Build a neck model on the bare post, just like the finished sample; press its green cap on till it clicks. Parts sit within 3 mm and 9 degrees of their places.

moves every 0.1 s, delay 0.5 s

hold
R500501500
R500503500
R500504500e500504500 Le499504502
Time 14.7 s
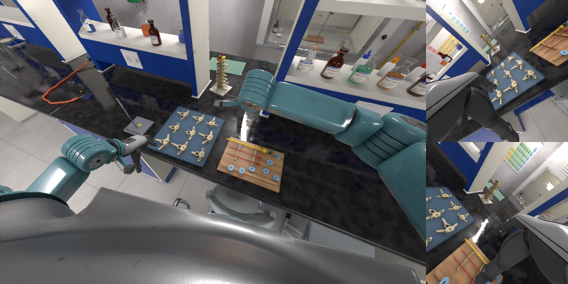C555 R527597346500600500524500597096t515488623i521606624m504606625e587556288 L436621319500600500476500403096t515512623i521394624m504394625e388588238 E513555

R500503500
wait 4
R500500500 Li499500500m500505500
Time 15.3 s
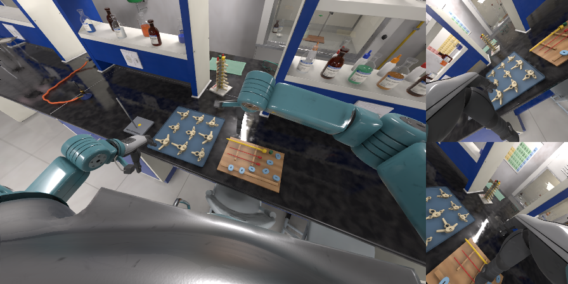C555 R527598346500600500524500597096t515488623i521606624m504606625e587556289 L436620319500600500476500403096t515512623i521394624m504394625e388588238 E513555

Li497500500m500529496
Li496500500m501553477
Li495500500m502552460
Lm501531456
hold
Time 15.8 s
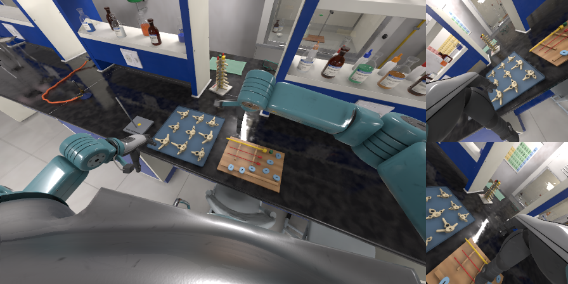C555 R527597346500600500524500597096t515488623i521606624m504606625e587556288 L436620319500600500476500403096t515512623i521394624m504395625e388588238 E513555

hold
Lm500500496
hold
hold
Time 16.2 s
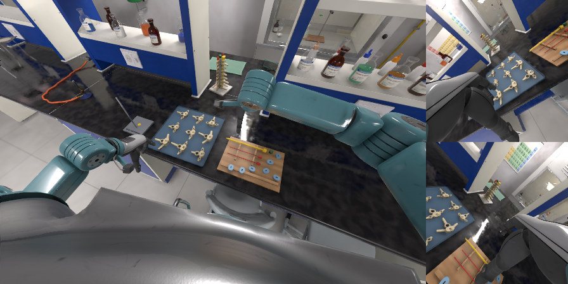C555 R527597345500600500524500597096t515488623i521606624m504606625e587556289 L436620319500600500476500403072t515512623i516395624m506454587e388588238 E513555

Ri498500500m500488501
Ri496500500m500457488
Ri495500500m501442464
Rm502457455
Ri498500500m502481466
